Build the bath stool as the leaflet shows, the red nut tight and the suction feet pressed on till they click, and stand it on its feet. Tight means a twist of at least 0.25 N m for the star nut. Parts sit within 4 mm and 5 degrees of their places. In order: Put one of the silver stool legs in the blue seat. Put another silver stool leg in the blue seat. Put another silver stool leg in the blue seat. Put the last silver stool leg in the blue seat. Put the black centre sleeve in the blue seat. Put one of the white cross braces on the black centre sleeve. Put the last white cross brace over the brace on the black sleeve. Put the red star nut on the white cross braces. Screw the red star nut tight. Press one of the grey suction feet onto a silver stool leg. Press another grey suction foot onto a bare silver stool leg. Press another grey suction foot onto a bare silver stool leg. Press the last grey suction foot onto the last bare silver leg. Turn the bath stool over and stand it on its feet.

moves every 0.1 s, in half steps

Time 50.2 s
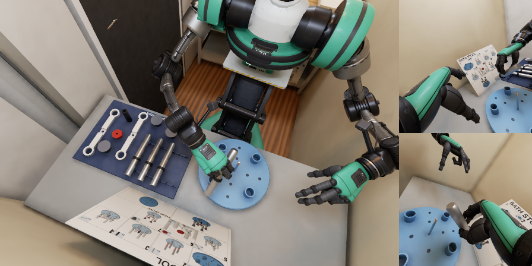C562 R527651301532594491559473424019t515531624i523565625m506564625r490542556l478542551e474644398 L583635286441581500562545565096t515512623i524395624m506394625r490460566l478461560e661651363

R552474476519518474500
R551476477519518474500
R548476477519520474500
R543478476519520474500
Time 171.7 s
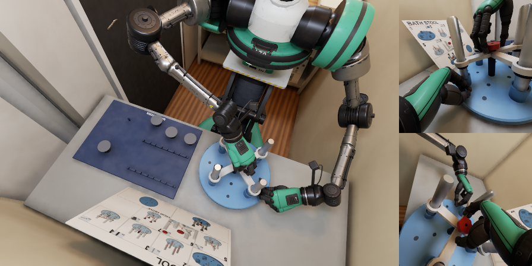C562 R544664312502600500564499423058t515510625i524583626m506583625r490540566l479540559e466592383 L567687292455582535586530541000t516455623i523449625m506452623r490457556l478458551e653652354

R500500494498432499500
R500500494498430499500e505566494
R500500494498426499500l500499501e516578490
R498502496498414499500
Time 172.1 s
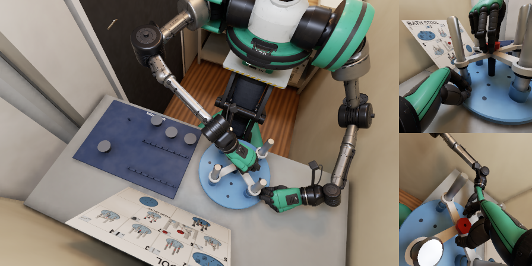C562 R544664311503600500594498466058t515510625i524583626m506583625r490540566l479539560e467604382 L567687292455582535586530541000t516455623i523449625m506452623r490457556l478458551e653652353

R500500497497402500500
R501502498497398500500
R500500497497396500500e589504444
R500500497497396500500
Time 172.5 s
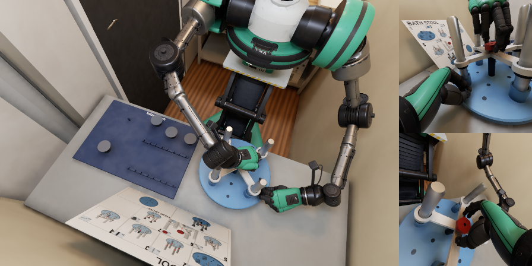C562 R544664311504600500592496540058t515510625i524583626m506583625r490540566l479539560e481610372 L567687292455582535586530541000t516455623i523449625m506452623r490457556l478458551e653651354

R501500498497402503500e605480450
R501500498499438502500
R500498497500476503500
hold
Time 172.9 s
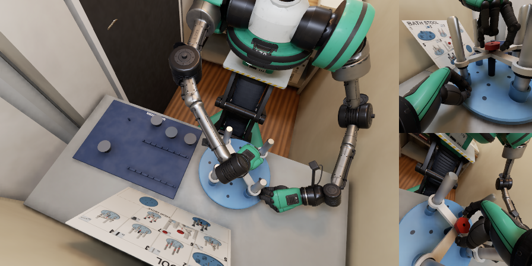C562 R544664311504600501571497571058t515510625i524583626m506583625r490540566l479539560e496608366 L567687292455582535586530541000t516455623i523449625m506452623r490457556l478458551e653652353

hold
hold
hold
Rt500505500i500495500m500494500
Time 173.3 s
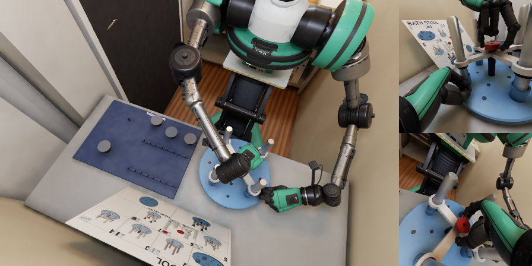C562 R544664311503600501571497571058t515510625i524583626m506583625r490540566l479539560e496608365 L567687292455582535586530541000t516455623i523449625m506452623r490457556l478458551e653652353

Rt500511500i500489500m500489500
R498502499t500511500i500488500m500488500
Rt500511500i500489500m500493500
Rt500498500i500494500m500495500
Rt500502499i500498499m500498499
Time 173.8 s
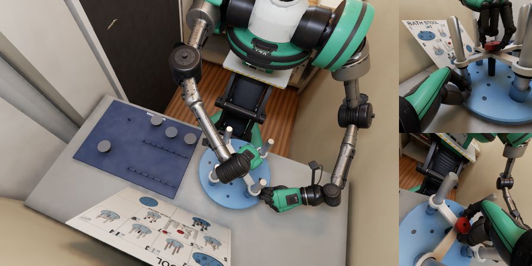C562 R544664311503600501571497571039t515518625i524572626m506571626r490540566l479539560e496608365 L567687292455582535586530541000t516455623i523449625m506452623r490457556l478458551e653652353

Rt501508498i499497499m500497499r500500498l500501498
Rt501515497i499495498m500496498r500500497l501500497
R500500497500506500500i499494499l501501497
R500500497500518500500i499492498m500493498r500500497l501501497
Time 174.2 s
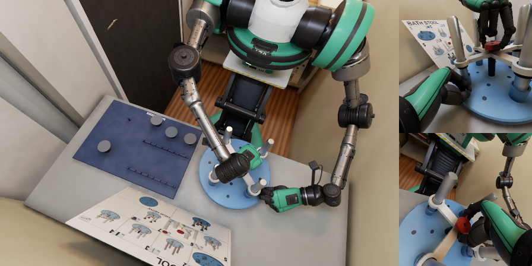C562 R544664311503600501573498568037t515520624i524572625m507572625r490540563l479539557e496608366 L567687292455582535586530541000t516455623i523449625m506452623r490457556l478458551e653652353

R500500497500542500500i499492499r500500497
R500500497502574501500l500500498e419502534
R498500499503596500500t501513498r500500497l500500498
R498502499503604497500e404492555
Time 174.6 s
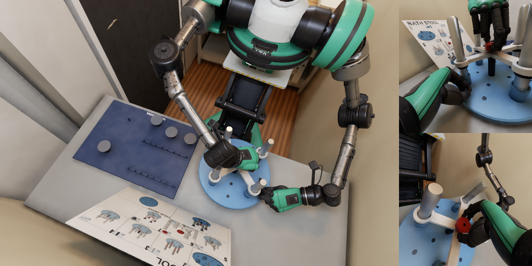C562 R544664311502600501598498519036t515520624i524572626m507571625r490540560l479540554e481608372 L567687292455582535586530541000t516455623i523449625m506452623r490457556l478458551e653652353

R500502500503602497500t502513498r500501497l500501498
R500502500503600500500
R502502501503594500500e453444534
R502502501501580498500t503514498r500501498l500501498
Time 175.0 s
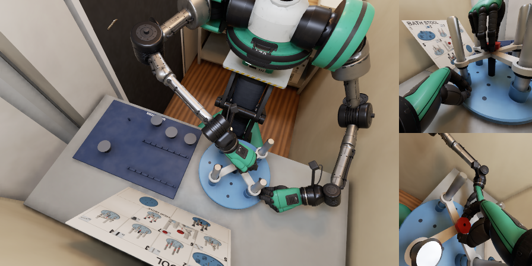C562 R543664311502600501587498451037t514519624i523571626m507571625r490541558l478541552e467601382 L567687292455582535586530541000t516455623i523449625m506452623r490457556l478458551e653652354

R502502501501570498500e494430508
R502502501503568500500e500446503
R503502503503568500500r499501499e499488502
R503502503503568500500e497534500
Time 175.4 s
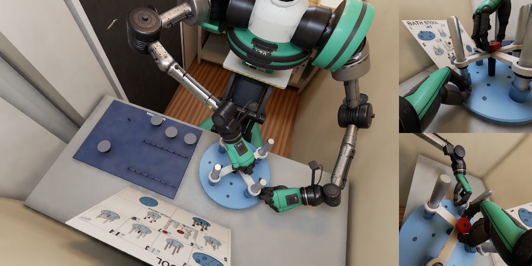C562 R543664311503600501553499415036t513520624i523571626m507571625r490542556l478542551e466592383 L567687292455582535586530541000t516455623i523449625m506452623r490457556l478458551e653652353

R502502501503574500500
R502502501502588501500
R502502501503598503500t505513497m499493498r500501500
R503502500504604501500
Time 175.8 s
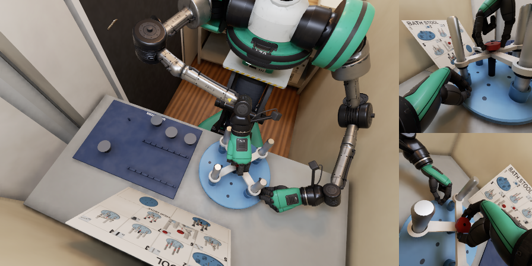C562 R543664311504600501490501400036t515520624i523572626m506571625r490543556l478542551e470598379 L567687292455582535586530541000t516455623i523449625m506452623r490457556l478458551e653652354

R503502500504604501500e572514448
R503502500503604503500
R503502500503604503500e583510455
R503500500504604501500
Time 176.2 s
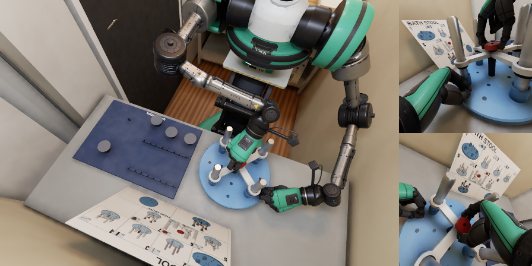C562 R543664311504600499424502435036t515519624i523572626m506570625r490543556l478542551e484601370 L567687292455582535586530541000t516455623i523449625m506452623r490457556l478458551e653652354

R503500500506604502500e585520467
R501500498507604501500
R501500498504588501500m500495499
R501500498503550500500
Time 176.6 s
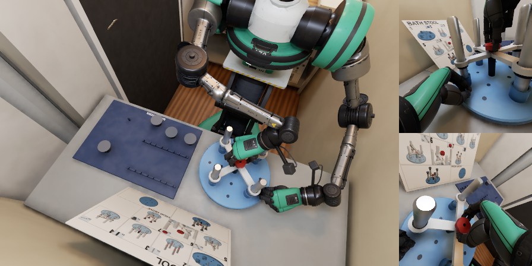C562 R543664312503600500400503496036t516519624i523572626m506570625r490543556l478542551e500606364 L567687292455582535586530541000t516455623i523449625m506452623r490457556l478458551e653652353

hold
hold
R501500498500496500500t502512498i500494499m500496499
R501500498500494500500t501505500i500497500m500498500
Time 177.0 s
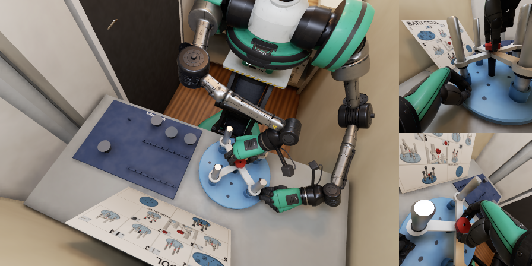C562 R543664312503600500400503497037t516519624i524572626m506571625r490543556l478542551e502607364 L567687292455582535586530541000t516455623i523449625m506452623r490457556l478458551e653652353

R500500497500490500500t499500500i500501500m500501500
R500500497500482500500t499499500
R501500496498450499500t500498500i500502500m500502500e465478507
R501502498498416499500t500498500i500502500m500503500
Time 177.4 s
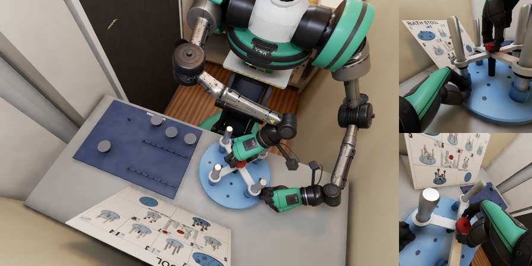C562 R543664311503600500405503470041t516517625i524574626m505573625r490543556l478542551e498605365 L567687292455582535586530541000t516455623i523449625m506452623r490457556l478458551e653652354

R500500500497400500500t500496500i500505500m500505500
R500502500497398500500t500492500i500509500m500510500r500500503l500499501e419472531
R501500498497398500500t499494500r500498506l501498505
R501500498498398499500m501505500r501496505l500498504e421478544
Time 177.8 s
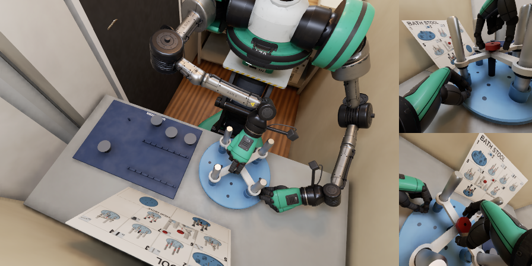C562 R544664311502600501451502413057t515511625i524582626m506582625r490542560l478540554e482599371 L567687292455582535586530541000t516455623i523449625m506452623r490457556l478458551e653652354

R501500498497398497500m501502500r500498505l501499506
R500500497497398497500r500501503e433486548
R498502499497400497500r500501503l501500504
R500500497497402497500r500500502l500500502e460486535
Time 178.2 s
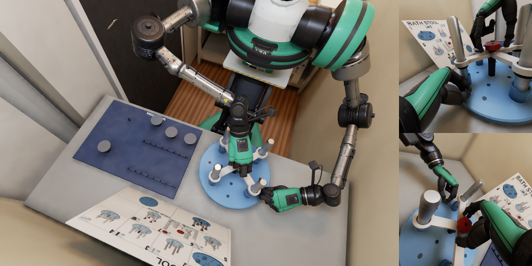C562 R544665312502600501524501403058t515510625i524583626m506583625r490541565l479539559e469596380 L567687292455582535586530541000t516455623i523449625m506452623r490457556l478458551e653652354

R500500497498412499500e476478522
R500498494497426497500r500499501
R498498493497432497500
R498498493498432499500
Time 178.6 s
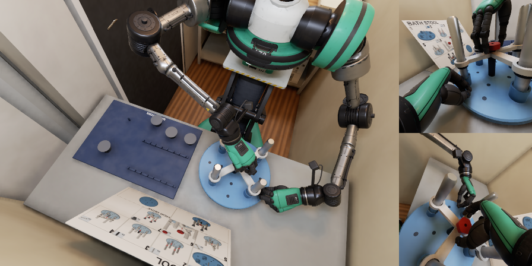C562 R544664311502600500572498431058t515510625i524583626m506583625r490540566l478539559e465594383 L567687292455582535586530541000t516455623i523449625m506452623r490457556l478458551e653652353

R500500494498430499500e505562497
R500500497498428499500e515576492
R498502499498416499500
R500502497497404500500
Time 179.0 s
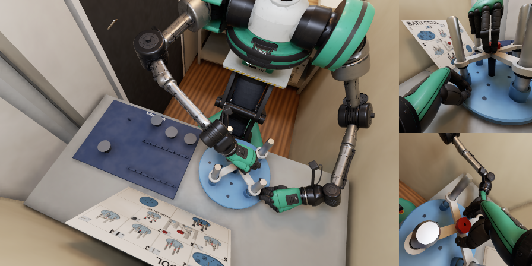C562 R543664311503600501598497482058t515510625i524583626m506583625r490540566l478539559e469607381 L567687292455582535586530541000t516455623i523449625m506452623r490457556l478458551e653652354

R501500496497398500500
R501500496497396500500e589504444
R501500498497396500500
R500500500499404502500e602480450
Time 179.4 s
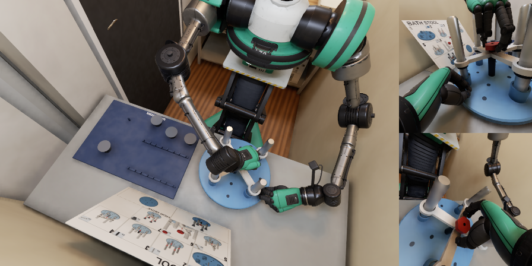C562 R544664311504600500584496554058t515510625i524583626m506583625r490540566l478539559e486610370 L567687292455582535586530541000t516455623i523449625m506452623r490457556l478458551e653651354

R500500500500438503500
hold
hold
R497500497499500502500
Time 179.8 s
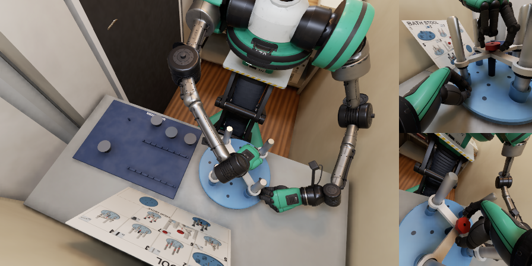C562 R544664311503600501573497569058t515510625i524583626m506583625r490540566l478539559e495608366 L567687292455582535586530541000t516455623i523449625m506452623r490457556l478458551e653652353

R500500497
Rt500503500i500498500m500497500
Rt500508500i500492500m500492500
R501502498t500512500i500489500m500488500
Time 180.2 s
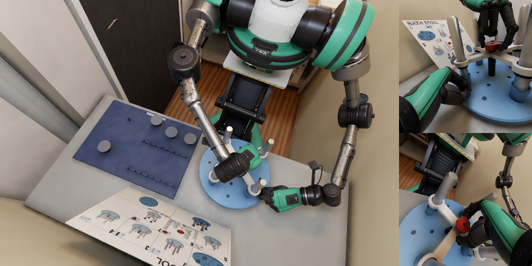C562 R544664311503600500572497569049t515515625i524578626m506578625r490540566l478539559e495608366 L567687292455582535586530541000t516455623i523449625m506452623r490457556l478458551e653652354

Rt500511500i500488500m500488500
Rt500509500i500494500m500495500
Rt500500499i500498500m500500499
R500500497t501506499i499496499m500498499r500500499l500500499
Rt501511497i499493498m500495498r500500497l500500497
R500500497500502500500t501511498l501500497
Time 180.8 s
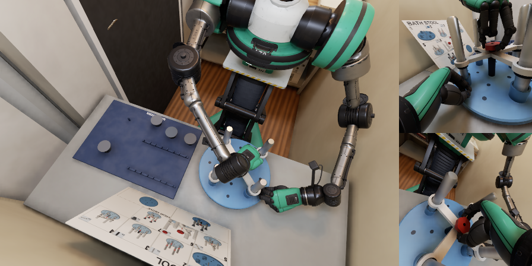C562 R544664311503600500572498569038t515519624i524573626m506572625r490540565l478539558e495608366 L567687292455582535586530541000t516455623i523449625m506452623r490457556l478458551e653652354

R500500497500512500500t500508498i499494498m500497499r500500497
R501500498502526501500t500508499i499494499r500500497l501501498
R498500499503558500500l501500498e437502525
R500500497503586500500t501509499m500497499r500500497l500500498
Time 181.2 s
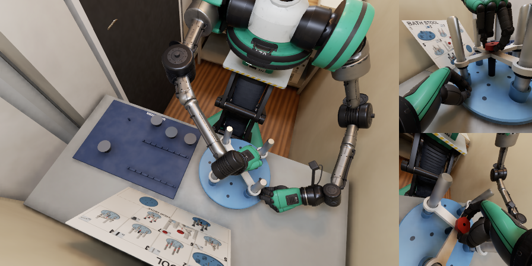C562 R544664311502600501586498551037t514520624i524573625m507571625r490540561l479540555e488608368 L567687292455582535586530541000t516455623i523449625m506452623r490457556l478458551e653652354

R498500499503600500500t502510499i499493499m500497500r500500497l500500498
R500500500501602498500t503511498m500496499l500500498e410488555
R500502500501600498500t503512498r500501498l500501498
R502502501501596498500t504514498i499491499m499494499r500501498l500501498e444456542
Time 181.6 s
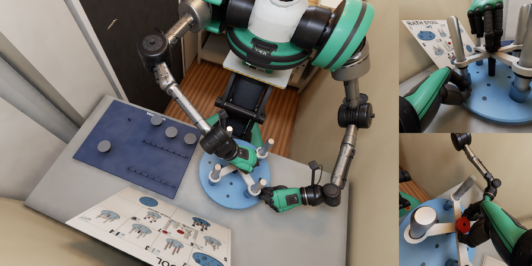C562 R544664311502600500598498480036t513520624i524572626m507571625r490540558l479540553e470606379 L567687292455582535586530541000t516455623i523449625m506452623r490457556l478458551e653652353

R502500501503586497500i499491498e465438526
R503502503503576497500
R503502503503570500500i499492498r499501499l500501499
R503502503503568500500e502472501
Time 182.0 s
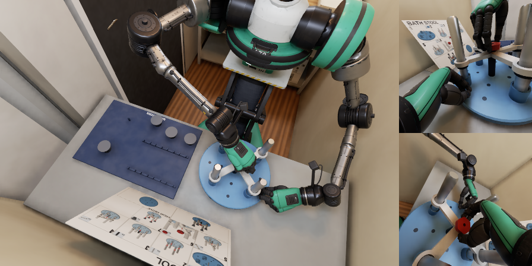C562 R543664311503600501571499429036t513520624i524571625m506570625r490541557l478541551e466593383 L567687292455582535586530541000t516455623i523449625m506452623r490457556l478458551e653652353

R503502503503568500500e499524502
R503502503502572501500t506514498r500502500e498546499
R502502501502584501500
R503502500503596500500
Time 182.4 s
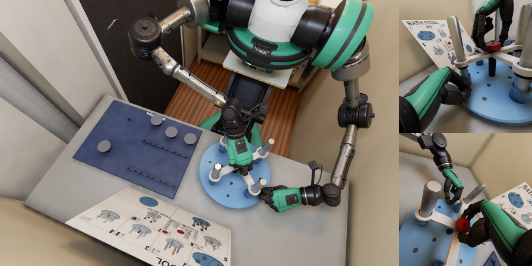C562 R543664311503600501524500403036t513520624i524572626m506570625r490543556l478542551e467599382 L567687292455582535586530541000t516455623i523449625m506452623r490457556l478458551e653652354

R504502498504602501500e553510456
R504502498503602503500
R504502498503602503500
R503502500504604501500e585508452
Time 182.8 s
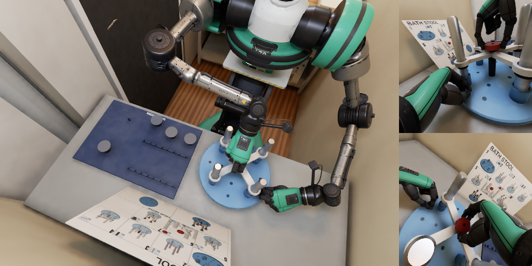C562 R543664311504600500452502413036t513519625i524571625m506570625r490543556l478542551e478602373 L567687292455582535586530541000t516455623i523449625m506452623r490457556l478458551e653652353

R504500498504604501500
R503500497506602502500t506515497m500496499r500500499e588512464
R503500497506602502500e585512470
R503500497503596503500
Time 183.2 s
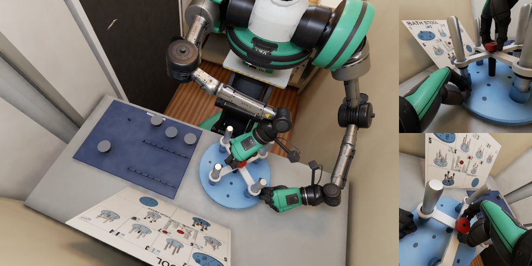C562 R543664312504600500405504469036t514519625i524571625m506570625r490543556l478542551e495604365 L567687292455582535586530541000t516455623i523449625m506452623r490457556l478458551e653652354

R503500497503562503500
R501500496
hold
hold
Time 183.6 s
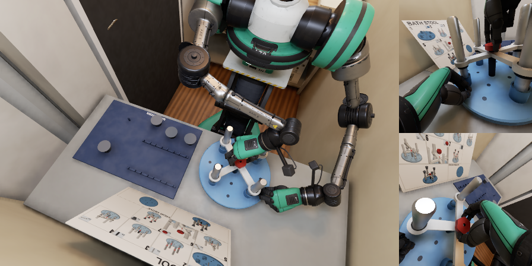C562 R543664312502600501400503496036t514520625i524572625m506570625r490543556l478542551e502606364 L567687292455582535586530541000t516455623i523449625m506452623r490457556l478458551e653652353

R501500496500498500500t503507499i499496499m500498499
R501500496500494500500t499500500i500499500m500500501
R501500496500490500500t500499500i500501500m500501500
R501500496498480499500t500498500i500501500m500502500
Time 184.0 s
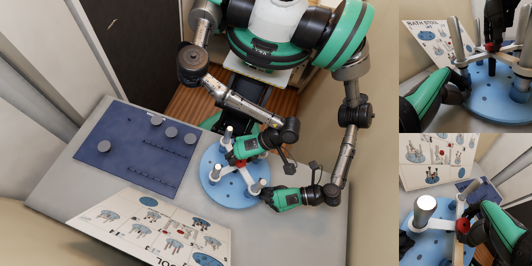C562 R543664312503600500400503490039t514518625i524574626m505572626r490543556l478542551e501606364 L567687292455582535586530541000t516455623i523449625m506452623r490457556l478458551e653652353

R501500496498448499500t500498500i500502500e462480507
R503500497498414499500t500497500i500502500m500502500
R501500498497398500500t501493500i500508500m500509500r500499504l500499503
R500502500497394500500t501493500i500508500m501512500e420470532
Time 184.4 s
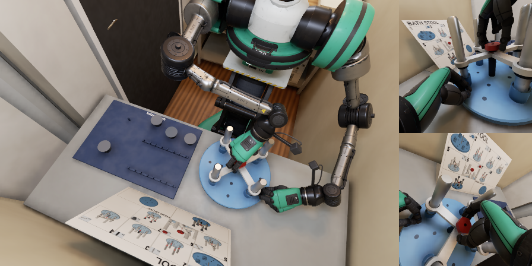C562 R544664311503600500425502434050t514513625i524579626m505579626r490542558l478541552e490602367 L567687292455582535586530541000t516455623i523449625m506452623r490457556l478458551e653652353

R500502500497394500500r500498507l501498506
R500500500497394500500i500503500m501503500l500499503e420478545
R500500500497394497500m500499500r500500503
R500500497497396497500r500500502l500500502e432488550
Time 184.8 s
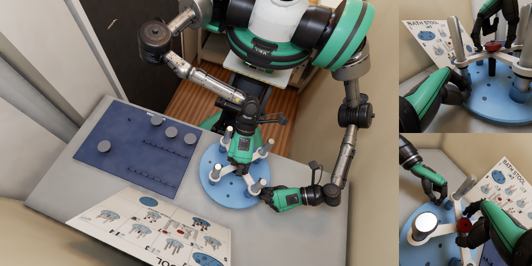C562 R544664312502600501494501400059t514510625i524583626m506584626r490541563l478540556e473597376 L567687292455582535586530541000t516455623i523449625m506452623r490457556l478458551e653652354

R498500496497402497500r500500502
R498500496498408499500e467478530
R498500496498416499500r500500502l500500502
R500500494497424497500
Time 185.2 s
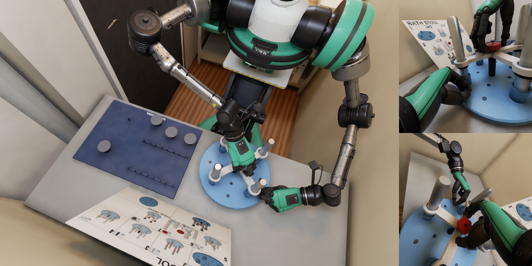C562 R544665312502600501557500418059t514510625i524583626m506584626r490541566l478540559e466593382 L567687292455582535586530541000t516455623i523449625m506452623r490457556l478458551e653652354

R498500493497430497500l501500501
R498500493498430499500l501499501
R498500496498426499500e511574493
R501500498498420499500
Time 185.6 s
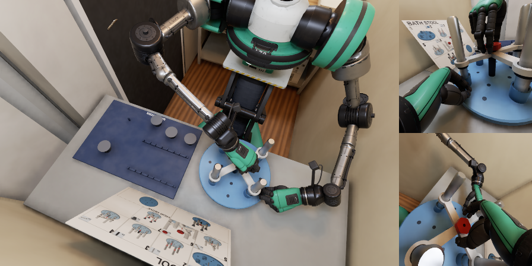C562 R544664311502600500591498458059t514510625i524583626m506584626r490541566l479539560e467602382 L567687292455582535586530541000t516455623i523449625m506452623r490457556l478458551e653652354

R498502499498410499500
R500502497497400500500
R501502496497394500500
R503500497497394500500
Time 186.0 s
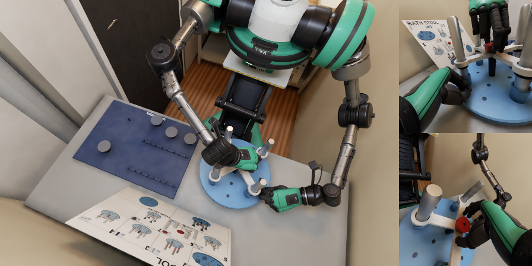C562 R544664311503600500595497530059t514510625i524583626m506584626r490541566l479539560e479611374 L567687292455582535586530541000t516455623i523449625m506452623r490457556l478458551e653651354

R501500498497394500500e609482442
R500500500497398503500
R500498497497432503500
R500498497500472503500
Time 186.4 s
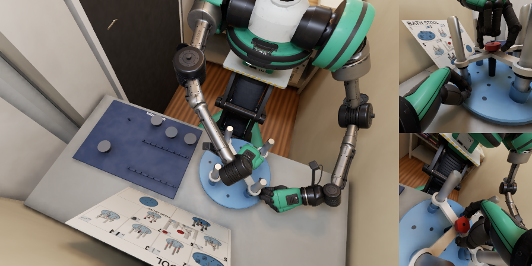C562 R544664311504600500563497578059t514510625i524583626m506584626r490541566l479539560e499608365 L567687292455582535586530541000t516455623i523449625m506452623r490457556l478458551e653652354

hold
hold
Rt501501500i500498500m500498500
Rt501507500i500492500m500492500
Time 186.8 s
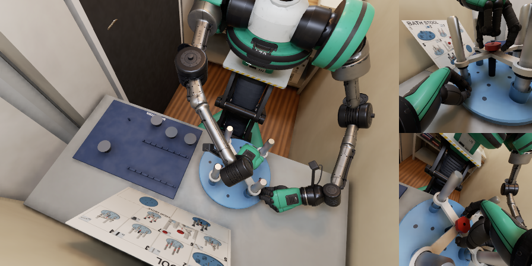C562 R544664311503600501562497578057t515510625i524582626m506583626r490541566l479539560e500608364 L567687292455582535586530541000t516455623i523449625m506452623r490457556l478458551e653652354

R498500499t500511500i500488500m500488500
Rt500511500i500488500m500488500
Rt500510500i500494500m500494500
Rt500499500i500498500m500498500
Rt500503499i500496499m500497499r500500499l500500499
